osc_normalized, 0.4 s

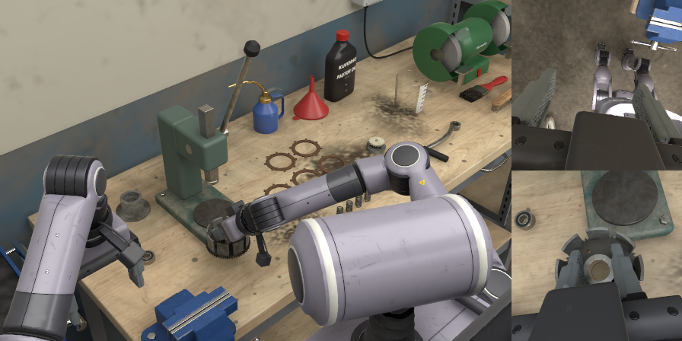R 623 -144 93, 72 0 -70, 0 -100 0, 35. L 377 251 375, 0 0 -100, 0 -100 0, 94. Camera -240 466 1049, 62 -51 -60, -65 -76 -3

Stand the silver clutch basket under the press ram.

[0.200, -0.103, 0.003, 0.000, 0.000, 0.000, 0.51, 0.000, 0.000, 0.000, 0.000, 0.000, 0.000, -1.00]
